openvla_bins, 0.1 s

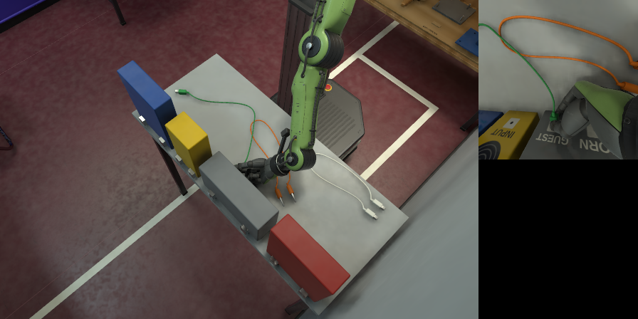R -7 32 1079, -98 5 18, 18 38 91, 1, tips 18 34 123, 17 57 126, 6 45 63, -10 43 56. Camera 1029, -3 -44 -90

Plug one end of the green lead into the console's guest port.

128 128 128 128 128 128 0 128 128 128 128 128 128 128 128 128 128 128 128
